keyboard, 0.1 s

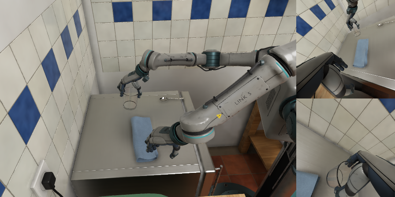R -99 639 831, 0 100 0, -98 0 19, 71, tips 15 4 123, 21 91 122, 4 90 123, -13 88 119, -27 89 104. L 44 584 453, 0 100 0, 77 0 -64, 50, tips 15 -15 122, 21 -80 123, 4 -80 123, -12 -80 119, -28 -82 106. Camera 1609, -1 62 78, 100 2 0

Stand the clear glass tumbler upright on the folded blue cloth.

R> d8 s21 x15
